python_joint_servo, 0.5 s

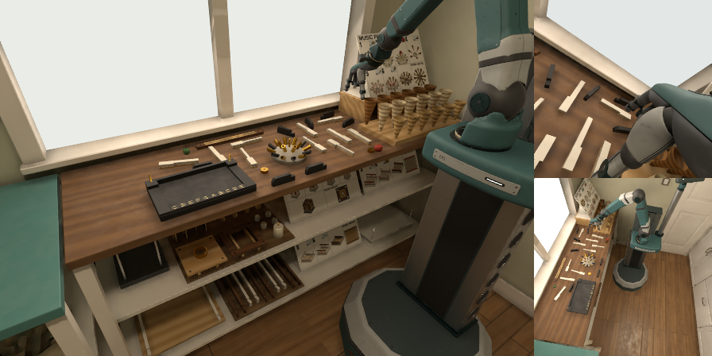R joints 97 15 122 7 7, 16 -504 207, 7 0 -100, -22 -98 -2, 72, tips 15 -12 123, 16 105 124, 6 44 74. Torso joints 648. Base. Camera 903 365 574, -42 -73 -54, -87 50 0
arm.servo_j([1.696, 0.263, 2.128, 0.118, 0.117])
arm.gripper.move(0.072)
arm.move_thumb(0.015, -0.012, 0.123)
arm.move_index(0.016, 0.105, 0.124)
arm.move_middle(0.006, 0.044, 0.074)
torso.move(0.648)
base.move(0.000, 0.000, 0.000)

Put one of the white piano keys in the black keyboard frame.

arm.servo_j([1.690, 0.465, 2.165, -0.119, 0.115])
arm.gripper.move(0.043)
arm.move_thumb(0.015, 0.006, 0.125)
arm.move_index(0.015, 0.086, 0.126)
